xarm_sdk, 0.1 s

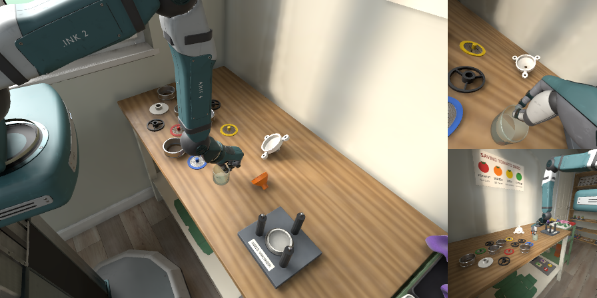R 518 55 41, 0 8 -100, 100 -4 0, 0, tips 17 39 124, 18 52 125, 6 45 63. Camera 259 -436 718, 30 62 -72, 90 -43 0
arm.set_servo_cartesian([517.6, 54.7, 41.3, 180.0, -4.9, 88.0])
arm.set_gripper_position(0)
arm.move_thumb(16.7, 39.1, 124.0)
arm.move_index(18.0, 52.0, 125.4)
arm.move_middle(6.2, 44.6, 62.8)

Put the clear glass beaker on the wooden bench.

arm.set_servo_cartesian([517.6, 54.6, 41.3, 180.0, -4.9, 88.0])
arm.move_thumb(16.7, 37.1, 124.0)
arm.move_index(18.0, 54.0, 125.4)
arm.move_middle(6.2, 44.6, 62.7)
